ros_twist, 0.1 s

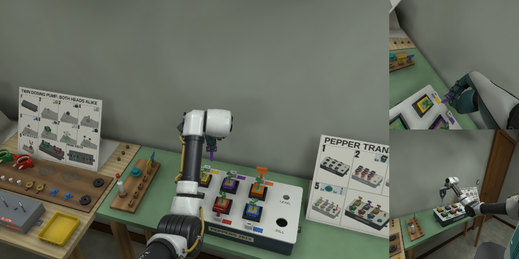R 643 -382 239, 4 1 -100, 100 6 4, 0, tips 15 40 124, 23 53 125, 6 52 125, -10 42 56, -22 42 51. Base. Camera -202 -389 997, 78 6 -63, 3 -100 -6

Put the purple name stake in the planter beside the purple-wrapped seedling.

twist: {linear: {x: 0.031, y: -0.171, z: -0.069}, angular: {x: -0.01, y: -0.01, z: -0.70}}
gripper: {position: 0.000}
thumb: {thumb_x: 0.000, thumb_y: 0.000, thumb_z: 0.000}
index: {index_x: 0.000, index_y: 0.000, index_z: 0.000}
middle: {middle_x: 0.000, middle_y: 0.000, middle_z: 0.000}
ring: {ring_x: 0.000, ring_y: 0.000, ring_z: 0.000}
little: {little_x: 0.000, little_y: 0.000, little_z: 0.000}
cmd_vel: {linear: {x: 0.000, y: 0.000}, angular: {z: 0.00}}
